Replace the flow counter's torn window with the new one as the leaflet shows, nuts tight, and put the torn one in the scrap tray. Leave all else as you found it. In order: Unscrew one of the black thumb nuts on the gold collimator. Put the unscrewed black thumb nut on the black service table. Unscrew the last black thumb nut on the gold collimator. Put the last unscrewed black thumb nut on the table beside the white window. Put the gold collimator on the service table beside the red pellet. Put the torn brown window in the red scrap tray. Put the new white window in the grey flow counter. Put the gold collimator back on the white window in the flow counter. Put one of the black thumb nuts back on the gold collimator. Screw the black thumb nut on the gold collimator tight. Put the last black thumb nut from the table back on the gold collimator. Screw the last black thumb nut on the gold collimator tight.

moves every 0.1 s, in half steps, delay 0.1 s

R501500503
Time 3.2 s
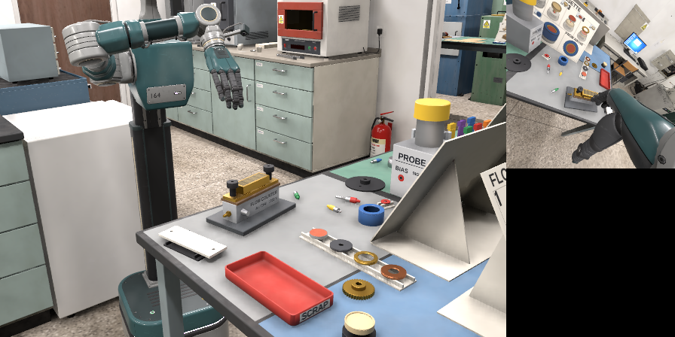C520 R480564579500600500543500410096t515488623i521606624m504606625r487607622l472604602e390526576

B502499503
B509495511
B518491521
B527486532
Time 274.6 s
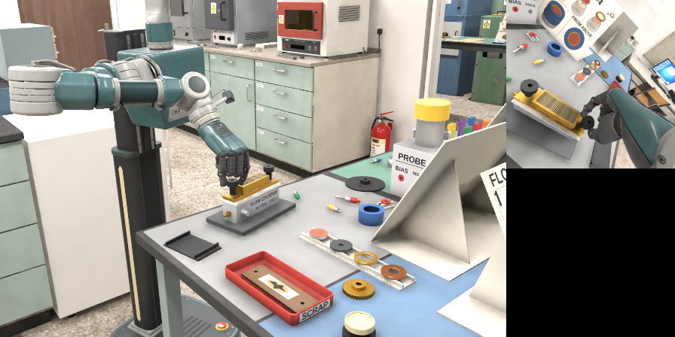C520 R483598516500600500576500435003t501532624i530557625m507544569r490541562l478541556e390539495

Ri495493498
Rt510505499i494494497
Rt510506499i493494497
Rt511507498i493494497
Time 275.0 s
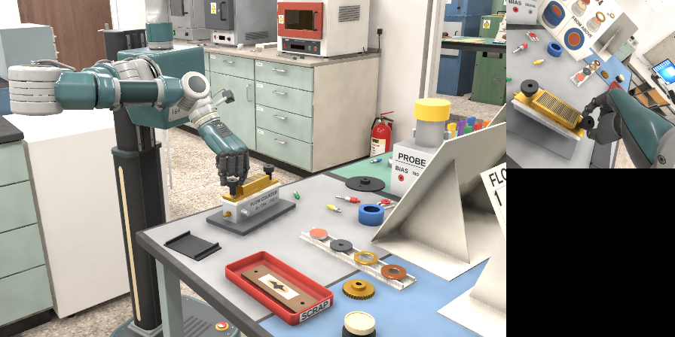C520 R483598516500600500576500435006t503530624i526559626m507544569r490541562l478541556e390539495

Rt511508498i493493497
Rt511509497
Ri496491497
Rt508510497
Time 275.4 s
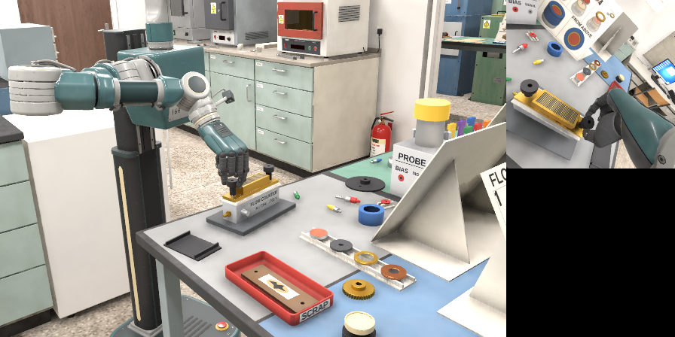C520 R483598516500600500576500435011t512527624i518563626m507544569r490541562l478541556e390539495

Rt503498500i498502500
Rt501496500i499504500
Rt499496500i501504500
Rt494498500i506502500
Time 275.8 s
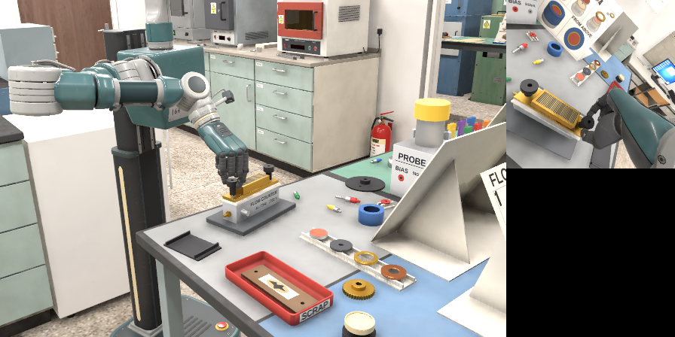C520 R483598516500600500576500435016t515524624i516566626m507544569r490541562l478541556e390539495

Rt488502500i511498500
Rt485507500i513494500
Rt489508499i510492499
Rt497509500i503492499
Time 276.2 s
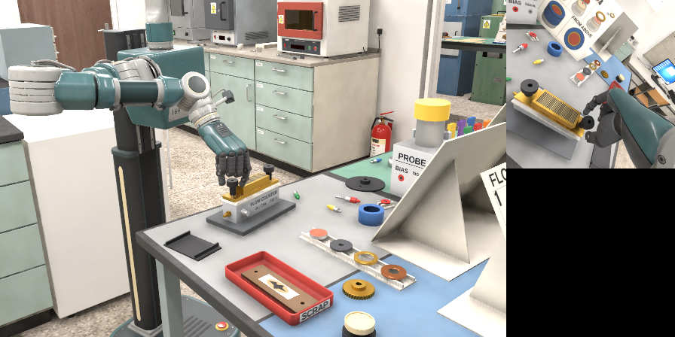C520 R483598516500600500576500435012t501526625i529563626m507544569r490541562l478541556e390539495

Rt505510499i497490498
Rt508510499i493490497
Rt509506500i494492498
Ri495493498
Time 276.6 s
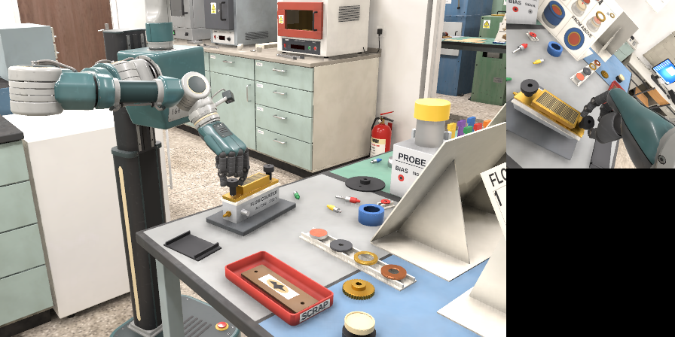C520 R483598516500600500576500435003t501533624i529557625m507544569r490541562l478541556e390539495

Rt509506499i495493497
Rt510506499i494493497
Rt511506498i493493497
Rt512507498i494493497
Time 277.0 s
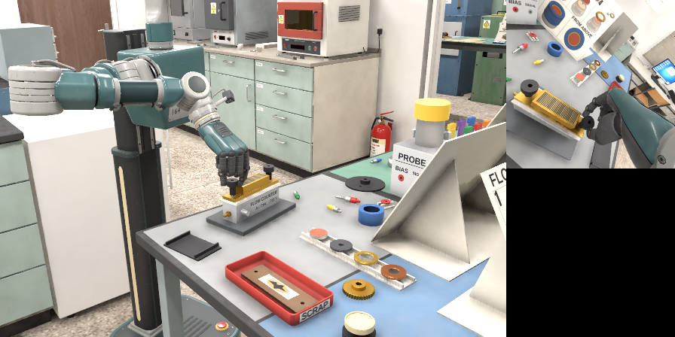C520 R483598516500600500576500435007t503530624i525560626m507544569r490541562l478541556e390539495

Rt512508498i494492497
Rt511509498
Ri497490497
Rt503500499i497500499
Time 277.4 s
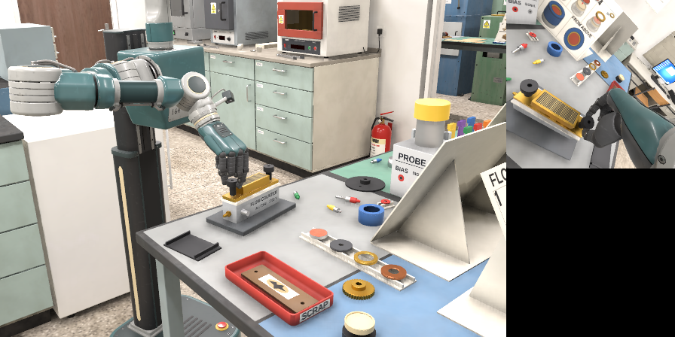C520 R483598516500600500576500435012t513527625i517563626m507544569r490541562l478541556e390539495

Rt501497499i498503499
Rt501496499i500504499
Rt497497500i504503500
Rt491500500i510499500
